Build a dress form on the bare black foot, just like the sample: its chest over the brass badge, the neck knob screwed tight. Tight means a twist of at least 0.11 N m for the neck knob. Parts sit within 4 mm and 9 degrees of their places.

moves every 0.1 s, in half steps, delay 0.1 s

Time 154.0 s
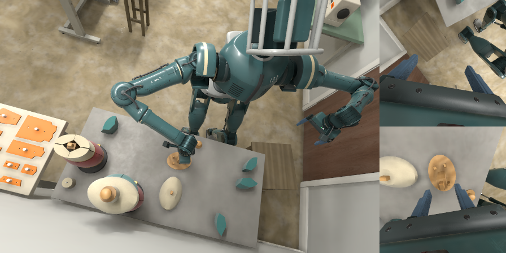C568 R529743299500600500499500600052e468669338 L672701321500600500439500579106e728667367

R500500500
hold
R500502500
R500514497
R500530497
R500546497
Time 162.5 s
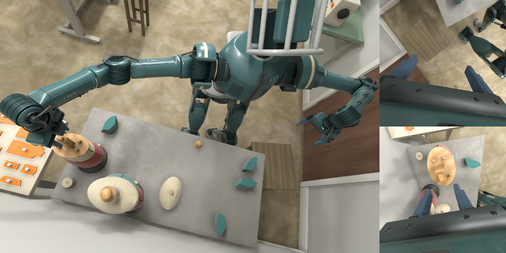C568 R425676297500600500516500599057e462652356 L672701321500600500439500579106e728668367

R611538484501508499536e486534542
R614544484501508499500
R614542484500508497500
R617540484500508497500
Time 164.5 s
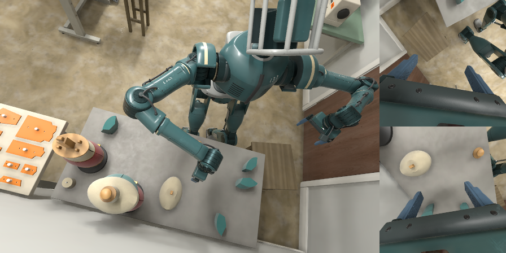C568 R547716279499600500545500589093e484647321 L672701321500600500439501579106e728668367

R620540479500508497500
R620542479500508497500e601512439
R616542480499508499500
R616542480499508499500
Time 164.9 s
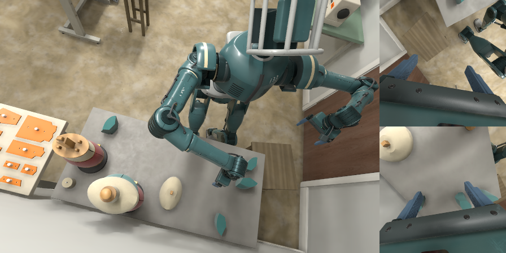C568 R576726274499600500551500586093e510650304 L672701321500600500438501579106e728668367

R619542477499508499500
R613542477499508499500
R613544477499508499500
R607548479500508500500
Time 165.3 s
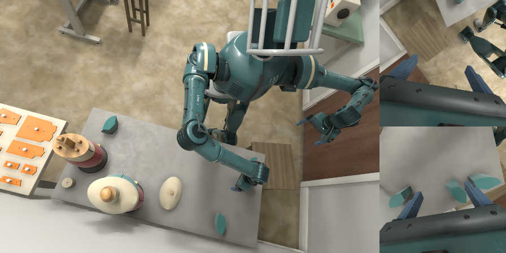C568 R601735270500600500556500583093e535659298 L672701321500600500438501579106e728668367

R601554485500506500500
R577560490499504499500
R547558493
R523546496499502499500
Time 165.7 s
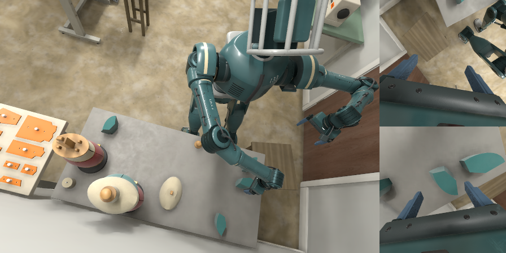C568 R617747268499600501559500581093e554669300 L672701321500600500439501579106e728668367

R507530496
R502516496
hold
hold
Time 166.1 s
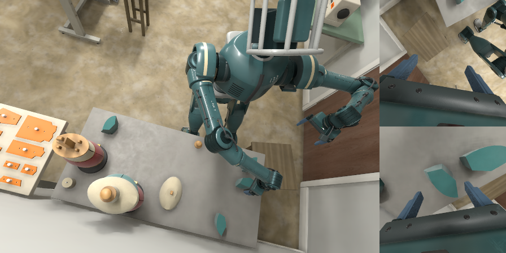C568 R618751267500600500560500580093e556672300 L672701321500600500439501579106e728668367

hold
R499512501
R499526501
R500542500
R500550497
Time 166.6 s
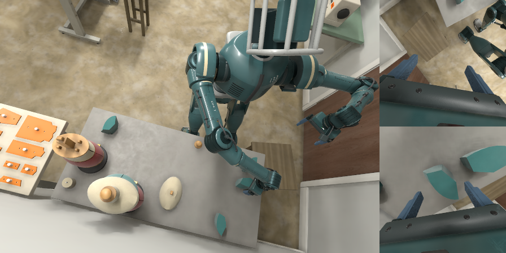C568 R618754267500600500560500580093e556674300 L672701321500600500438500579106e728668367

R501550499
R503538500
R500526500
R500516500
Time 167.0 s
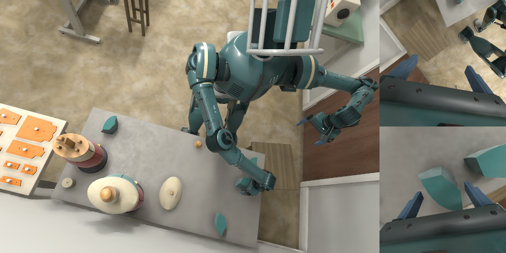C568 R618764267500600501560500580093e559681302 L672701321500600500438500579106e728668367

hold
hold
R500500500500500500460
R500500500500500500460
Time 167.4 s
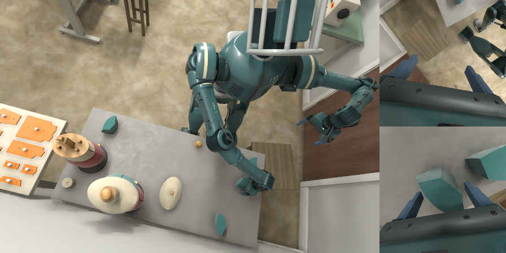C568 R618766267500600500560500580092e560682303 L672701321500600500438500579106e728668367

R500500500500500500464
hold
hold
hold
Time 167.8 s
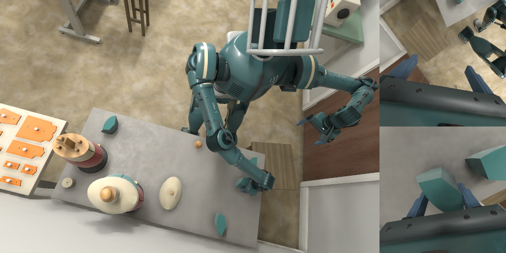C568 R618766267500600500560500580064e560682303 L672701321500600500438500579106e728668367

hold
hold
R500486500
R499470501
R497454500500502500500
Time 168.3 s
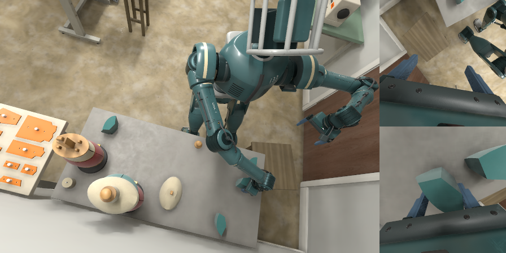C568 R618763267500600500559500580064e559680302 L672701321500600500438500579106e728668367

R492444500500506500500
R474428501500514500500
R457416503500526500500e442432483
R430414503503542500500e421426487
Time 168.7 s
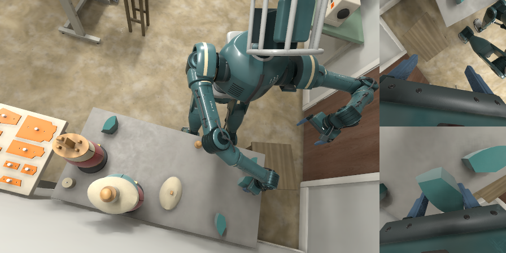C568 R613748267500600499568500573064e550668299 L672701320500600500439500579106e728668367

R408420505503554500500
R396428504503562500500
R389430502501566501500
R387432502501568501500
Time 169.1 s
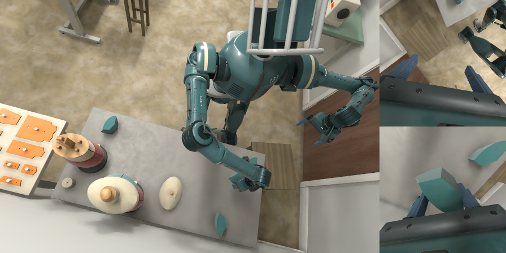C568 R595733268501600500591499542064e533657298 L672701321500600500439500579106e728667367

R385432501503568500500
R390436499501566499500
R397442501501560501500
R413454502501550501500
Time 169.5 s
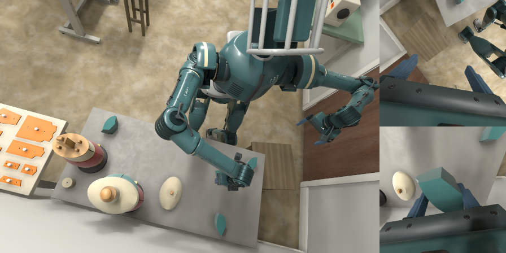C568 R569717268501600500599499490064e506645306 L672701321500600500438500579106e728667367

R432462502501540501500e454474533
R454476503501528501500
R473486503500516500500
R487494501500508500500
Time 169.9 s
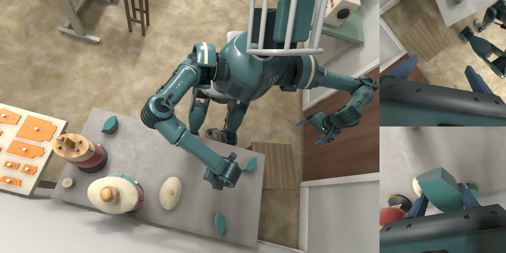C568 R559712269501600500595499469064e499642311 L672701321500600500438500579106e728668367

hold
hold
hold
B500499498
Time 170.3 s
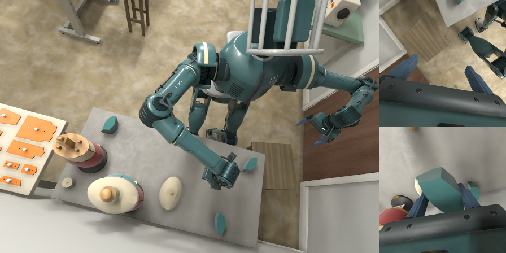C568 R558711269501600500594499467064e498641312 L672701321500600500438500579106e728668367

B500495493
B501490485
B501484477
B502479469
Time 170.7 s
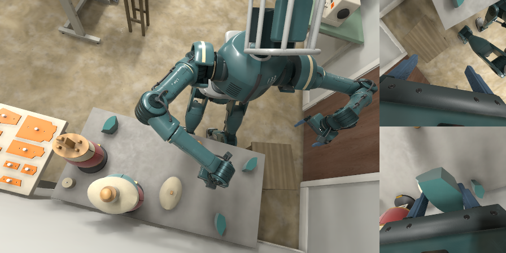C568 R549711270501600500593499463064e491641316 L666701317500600500442500581106e723667361

B502474463
B502471458
B501468453
B501466450
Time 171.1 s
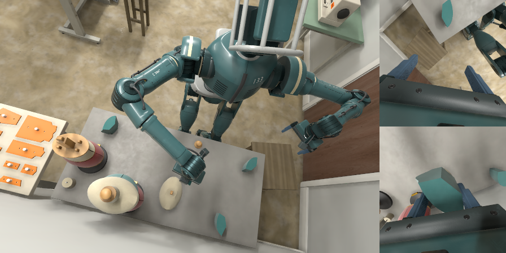C568 R526711274501600500588499453064e476641324 L647701309500600500451500587106e711668349

B501464448
B502464447
B502464448
B502465449
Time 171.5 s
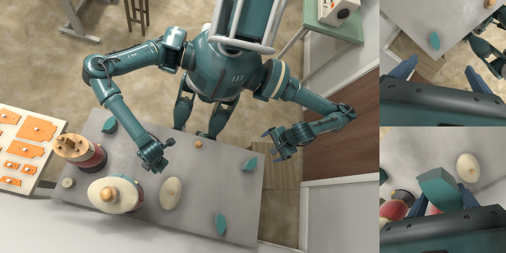C568 R493711286501600500580499440064e452641343 L618701301500600500465500594106e688668331

B501468452
B501471456
B501474462
B502478468
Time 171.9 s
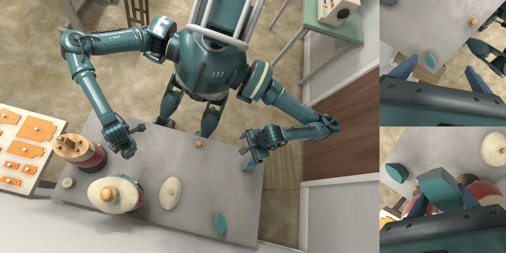C568 R463711302501600500570499428064e429641368 L589701298500600500480500598106e659668315

B501483475
B501488482
B501493490
hold
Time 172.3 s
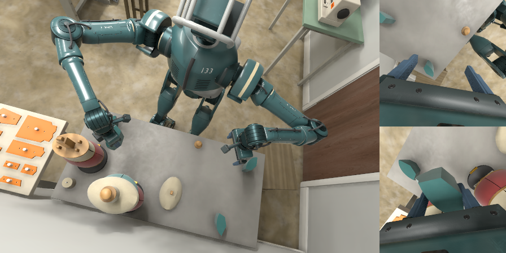C568 R453711309501600500565499424064e423641376 L578701298500600499486501599106e650668311

hold
hold
hold
hold
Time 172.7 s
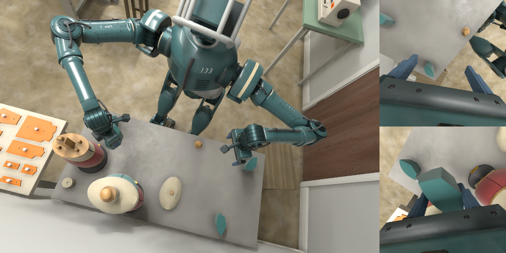C568 R452711309501600500565499424064e423641377 L578701297500600500486500599106e649668310

R493490504500504500500
R485478510500510500500
R469458519500518500500
R453442528500526500500
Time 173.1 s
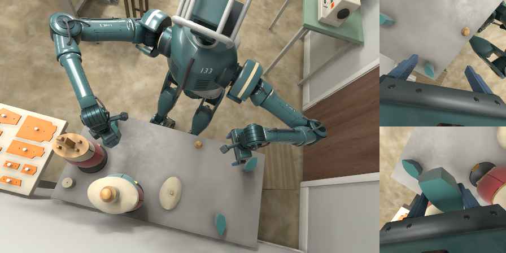C568 R450708311501600500561499421064e422641378 L578701297500600500486500599106e649668310

R436432533500532500500
R422430532500536500500
R412434528501540499500
R408444523501542499500
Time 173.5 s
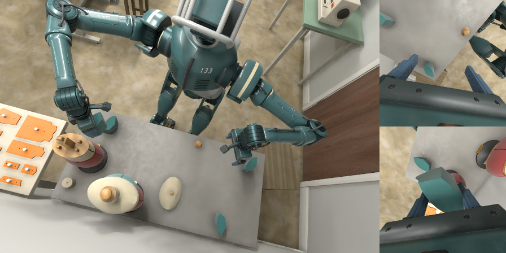C568 R433691318501600499536499407064e418637392 L578701298500600500486500599106e649668310

R399454515501544501500
R396464507501544501500e503490506
R405476499501540501500
R420486491500534503500
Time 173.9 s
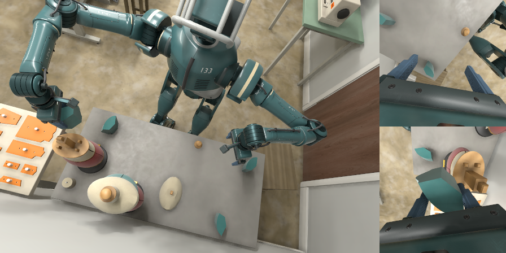C568 R411683320501600499504499400064e418635394 L578701297500600499486501599106e649667310

R443502481500528503500
R466514471500522500500
R492526464500514500500
R509532462
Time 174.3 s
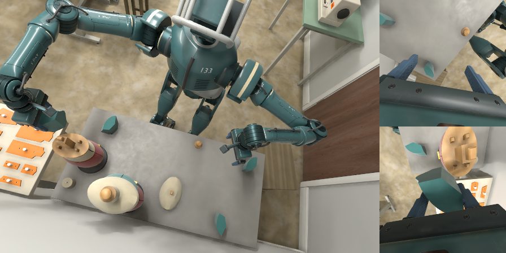C568 R403685314501600500487500401064e419637387 L578701297500600500486501599106e649667310

R514526471499502501500
R511516482
hold
R503502497
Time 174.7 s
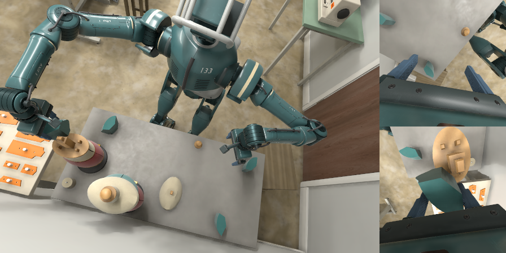C568 R405690310500600499486499401064e420638384 L578701298500600500486501599106e649667310

hold
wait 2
R503504497
R504506496
R504508496
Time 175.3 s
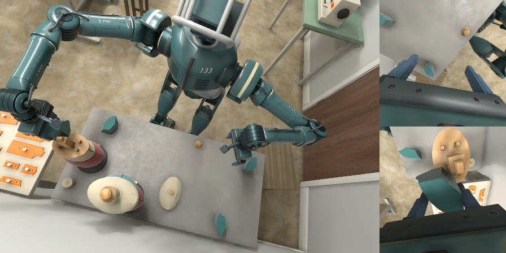C568 R406690310501600499486499401064e420638384 L578701298500600500486500599106e649667310

R501510499
R500512500
R500510500
R500508500
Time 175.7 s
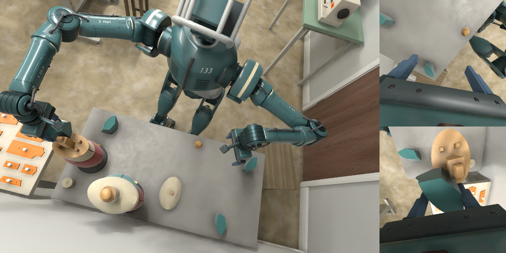C568 R406692309501600499486499401064e420639383 L578701297500600500486500599106e649667310

R500510500
R500510500
R500510500
R500510500
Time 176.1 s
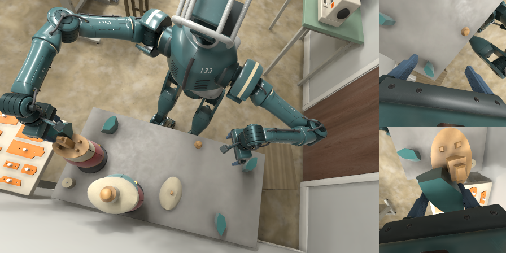C568 R406694309501600499486499401064e420640383 L578701297500600500486500599106e649667310

R501510501
R501510501
R500508500
hold
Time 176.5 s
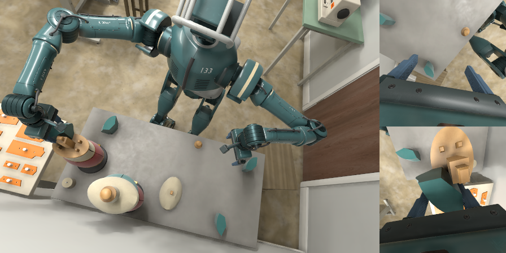C568 R406696309501600499486499401064e419641384 L578701297500600500486500599106e649667310

R500502500500498500516
hold
R500500500500500500500
hold
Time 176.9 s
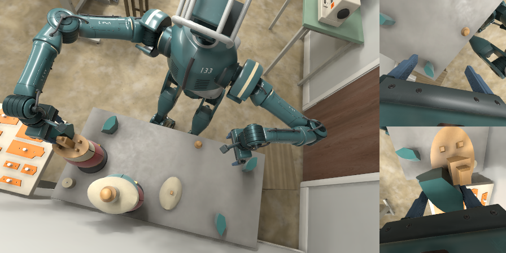C568 R406697309501600499487499401078e419641384 L578701297500600500486500599106e649667310

hold
hold
R501486499
R500466497
R500434497
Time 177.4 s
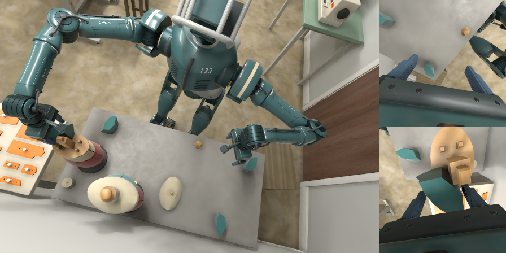C568 R406695309501600499487499401080e420640383 L578701297500600500486500599106e649667310

R500412500500498500513
R508412509500492500500
R516428518500482500500
R525458531501470501500e500476533
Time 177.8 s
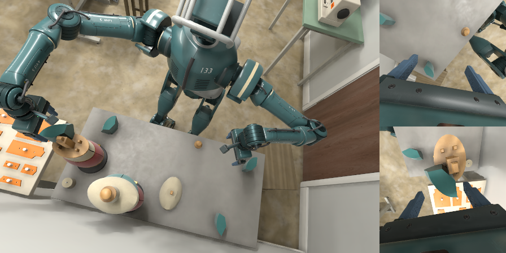C568 R408677310501600499491499400093e422634384 L578701297500600500486500599106e649667310

R534490544501456501500e489488550
R545526556501440499500e475508562
R552554561501430499500e469524568
R555578561501424499500e469536565
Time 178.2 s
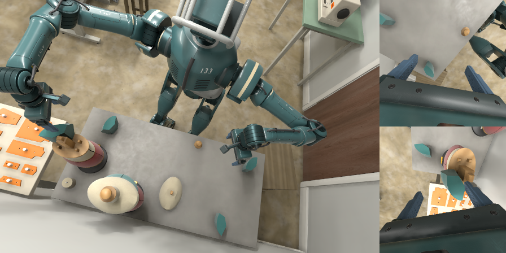C568 R416678321500600500529499404093e418634397 L578701297500600500486500599106e649667310

R555592558500424500500e474542558
R554600554500426500500
R551602551501428499500
R545606548501430499500
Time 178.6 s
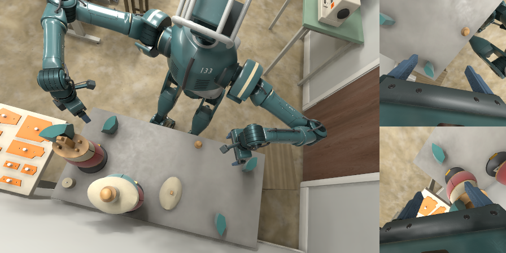C568 R426695332500600500571500430093e414641406 L578701298500600500486500599106e649668310

R540608545500434500500
R532612539500438500500e491538516
R519614531500444500500e494532505
R506616519500456500500
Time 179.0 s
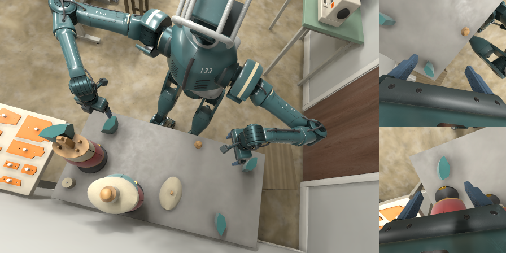C568 R434719341500600500596500473093e411651411 L578701298500600500486500599106e649667310

R498612510499468499500
R496596504499482499500
R496574501500492500500e496536487
R499552501500496500500e499530487
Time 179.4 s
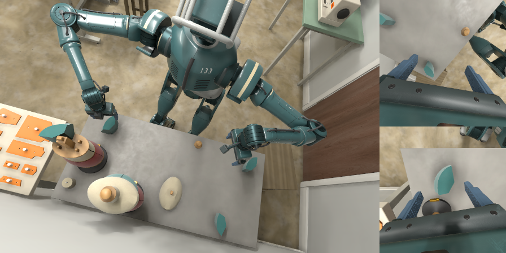C568 R435743344500600500600500499093e410659408 L578701297500600500486501599106e649668310

R500532500e499518496
R500514500
hold
R500500500
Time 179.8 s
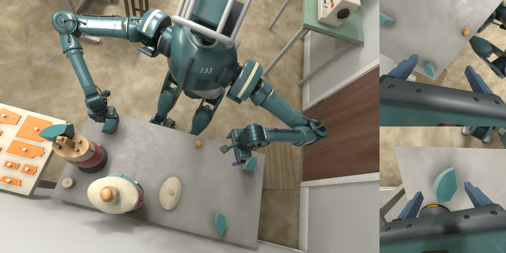C568 R434751344500600500600500501093e410663407 L578701297500600500486500599106e649667310

hold
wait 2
R500510500
R501524501
R501542501
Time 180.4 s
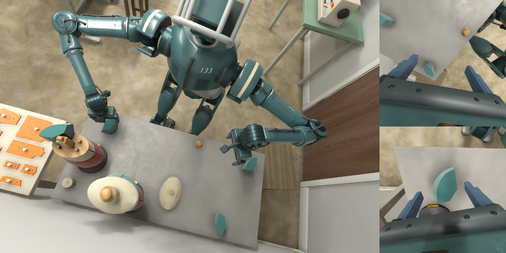C568 R434752344500600500600500501093e410664406 L578701298500600500486500599106e649667310

R500552500
R500548500
R501538501
R500526500
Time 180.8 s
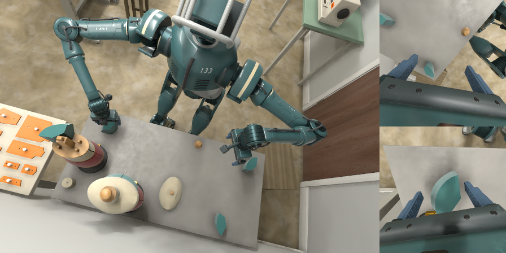C568 R435763344500600500600500501093e410668403 L578701297500600500486500599106e649667310

R500516500
hold
hold
R500500500500500500460
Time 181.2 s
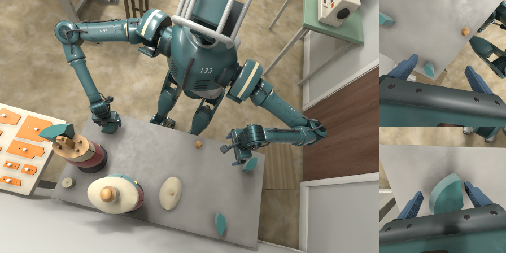C568 R435765344500600500600500501093e410669402 L578701297500600500486500599106e649667310

R500500500500500500460
R500500500500500500462
hold
hold
